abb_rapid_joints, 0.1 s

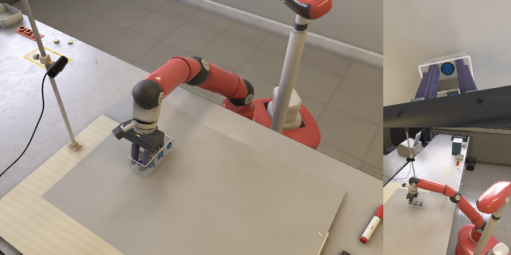R joints -26 43 59 38 -43 94 14, 513 456 48, 21 21 -96, 71 -71 0, 27. Torso joints 163. Camera 499 1145 897, -14 -68 -72, -98 20 0
MoveAbsJ [-25.7,43.1,59.0,38.2,-43.2,94.2,14.4], vmax, fine, tool0;
g_MoveTo 27.0;
Set_torso [162.8];

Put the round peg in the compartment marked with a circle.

MoveAbsJ [-26.4,42.7,58.8,36.7,-43.3,94.6,13.9], vmax, fine, tool0;
